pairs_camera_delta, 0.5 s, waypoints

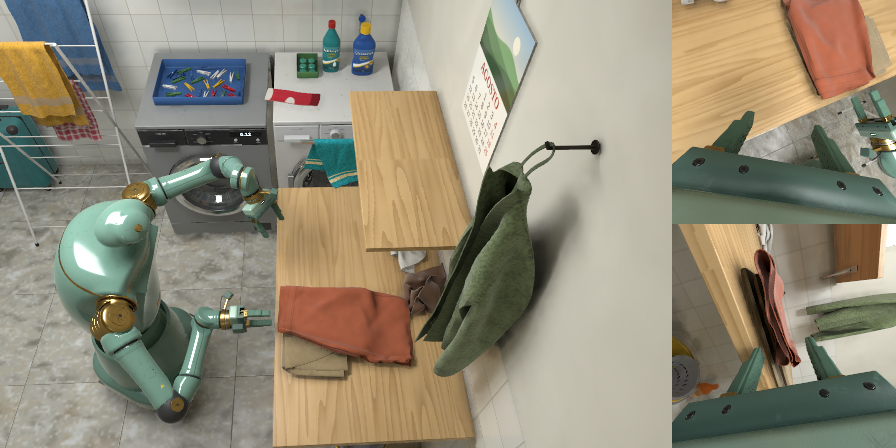R -231 317 1704, 100 -2 6, 3 -60 -80, 58. L -218 6 1744, 40 74 54, -52 67 -53, 80. Base. Camera 2450, 3 -60 -80

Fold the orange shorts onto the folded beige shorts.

R: position x=+36 y=-11 z=-2 rotation rx=+0.0 ry=-0.1 rz=+0.1 | L: position x=+0 y=+0 z=+0 | base forward=+0 left=+0 turn_left=+0.0
